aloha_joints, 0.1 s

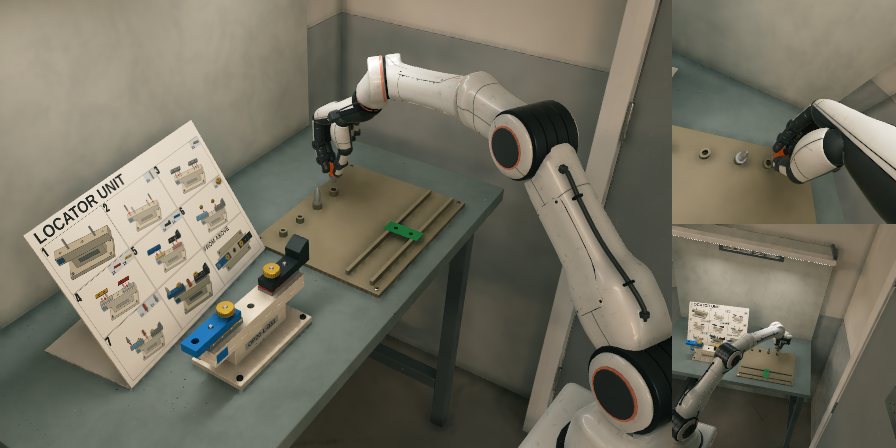R joints 23 46 58 -2 44 -26, 840 -278 77, 3 -1 -100, 97 -23 3, 6, tips 22 52 176, 34 78 178, 8 80 178, -14 61 80, -31 59 72. Torso joints 455. Camera -33 748 882, 52 -62 -58, -76 -65 0
[0.395, 0.808, 1.017, -0.032, 0.762, -0.455, 0.04, 0.022, 0.052, 0.176, 0.034, 0.078, 0.178, 0.008, 0.080, 0.178, -0.014, 0.061, 0.080, -0.031, 0.059, 0.072, 0.455]

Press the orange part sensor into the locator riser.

[0.392, 0.780, 1.022, -0.032, 0.794, -0.479, 0.00, 0.022, 0.068, 0.171, 0.032, 0.069, 0.175, 0.008, 0.071, 0.174, -0.014, 0.061, 0.080, -0.031, 0.059, 0.072, 0.455]
